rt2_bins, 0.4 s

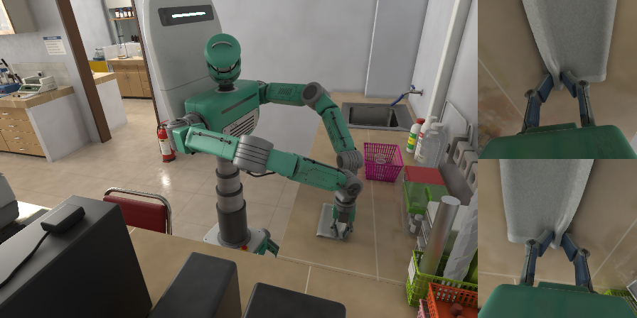R 612 -177 17, -1 0 -100, 98 20 0, 18. L 582 -21 17, 0 0 -100, -98 -20 0, 18. Base. Camera 761 -1012 766, -49 73 -47, 85 53 -7

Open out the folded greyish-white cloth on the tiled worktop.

0 123 127 128 128 128 129 242 123 127 128 127 127 128 243 128 128 128
